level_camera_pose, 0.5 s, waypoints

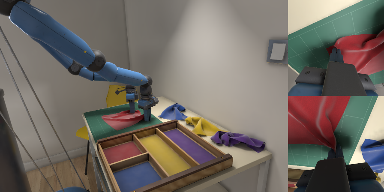R -9 475 1044, -1 100 0, 72 0 70, 6. L -106 475 1185, 1 100 -3, -13 -3 -99, 2. Base. Camera 1286, -2 31 95, 100 7 0
R498619511499600500572500570006 L474619546501600497487497401002 B500500500

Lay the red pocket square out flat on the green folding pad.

R499618512499600500557500582000 L474619546499600498489498401004
